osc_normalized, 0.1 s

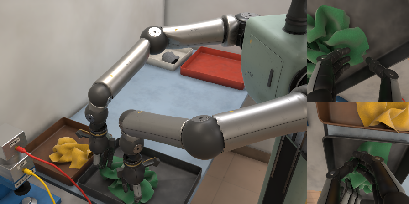R 651 -87 80, 0 0 -100, -51 -86 0, 0, tips 0 -8 143, 23 -3 144, 0 10 148, -23 0 145. L 557 41 44, 0 0 -100, -12 99 0, 38, tips 0 29 145, 23 -27 147, 0 -27 147, -23 -27 147. Base. Camera 652 777 933, -18 -81 -56, -98 22 0

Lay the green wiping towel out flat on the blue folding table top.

[0.000, 0.000, 0.000, 0.000, 0.000, 0.000, 1.00, 0.000, 0.000, 0.000, 0.000, 0.000, 0.000, 0.000, 0.000, 0.000, 0.000, 0.000, 0.000, -0.001, -0.001, -0.003, -0.001, 0.002, 0.004, 0.40, 0.000, 0.000, 0.000, 0.000, 0.000, 0.000, 0.000, 0.000, 0.000, 0.000, 0.000, 0.000, 0.000, 0.000, 0.000]
